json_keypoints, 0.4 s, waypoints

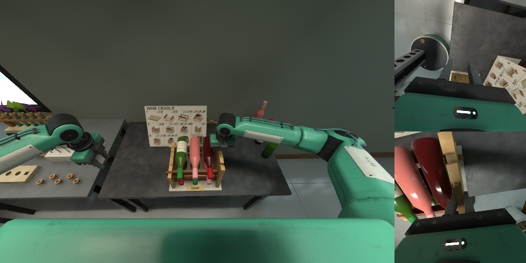R 494 -115 242, 0 0 -100, 2 -100 0, 18. L 400 399 321, 0 0 -100, 100 2 0, 38. Base. Head 0 49. Camera 132 1 826, 65 0 -76, 0 -100 0
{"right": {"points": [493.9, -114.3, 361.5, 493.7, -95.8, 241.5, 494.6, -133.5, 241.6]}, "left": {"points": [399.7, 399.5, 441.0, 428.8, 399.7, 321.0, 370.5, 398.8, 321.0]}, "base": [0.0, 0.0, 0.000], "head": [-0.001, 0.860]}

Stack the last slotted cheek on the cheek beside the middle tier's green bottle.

{"right": {"points": [493.6, -114.4, 363.5, 493.8, -90.7, 243.5, 494.5, -138.5, 243.6]}, "left": {"points": [399.9, 399.3, 440.4, 429.1, 399.7, 320.4, 370.8, 398.7, 320.4]}, "base": [0.2, 0.0, 0.000], "head": [0.001, 0.862]}
